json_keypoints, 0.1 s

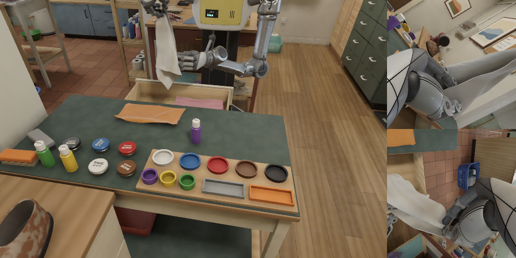R 560 -195 1142, -76 11 -64, 23 -88 -42, 0, tips 18 44 133, 24 60 135, 7 60 135, -11 55 131. L 520 -165 955, 20 -97 15, -98 -20 0, 10, tips 17 -38 134, 24 -64 135, 6 -65 135, -11 -63 132. Base. Camera 1506 62 1376, -77 -11 -63, -15 99 0
{"right": {"points": [651.2, -208.1, 1218.7, 557.5, -186.1, 1146.4, 562.0, -203.7, 1137.9], "thumb": [17.5, 43.9, 133.1], "index": [24.5, 59.9, 135.3], "middle": [6.9, 60.4, 134.8], "ring": [-11.0, 55.0, 131.0]}, "left": {"points": [496.3, -48.8, 937.6, 505.1, -168.2, 955.2, 534.8, -162.1, 955.3], "thumb": [16.5, -38.1, 134.0], "index": [24.5, -63.8, 135.4], "middle": [6.2, -65.5, 135.2], "ring": [-11.2, -63.3, 131.6]}, "base": [0.0, 0.0, 0.000]}

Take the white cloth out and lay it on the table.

{"right": {"points": [651.1, -207.8, 1218.9, 557.4, -185.9, 1146.5, 562.0, -203.5, 1138.0], "thumb": [17.6, 52.3, 130.9], "index": [23.5, 53.8, 133.2], "middle": [6.6, 57.6, 133.6], "ring": [-11.0, 54.9, 131.0]}, "left": {"points": [499.3, -48.1, 937.7, 511.4, -166.8, 955.3, 534.7, -162.0, 955.3], "thumb": [16.5, -40.8, 134.0], "index": [24.5, -58.7, 135.5], "middle": [6.2, -60.5, 135.2], "ring": [-11.2, -57.2, 131.6]}, "base": [0.0, 0.1, 0.000]}
